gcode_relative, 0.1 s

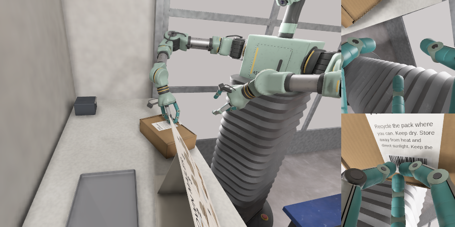R 461 -218 90, -14 42 -90, -69 -69 -22, 6, tips 0 -12 147, 9 5 146, -10 6 146. L 366 -28 236, -7 -74 -67, -6 -67 74, 67, tips 0 41 147, 36 -21 147, -36 -21 146. Base. Camera 1003 422 549, -57 -69 -44, -80 60 8

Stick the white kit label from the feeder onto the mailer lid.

T1 G91 G1 X-0.1 Y7.8 Z0.0 A0.0 B0.0 C0.0 S8.0
T2 G91 G1 X0.0 Y0.0 Z0.0 A0.0 B0.0 C0.0 S66.7
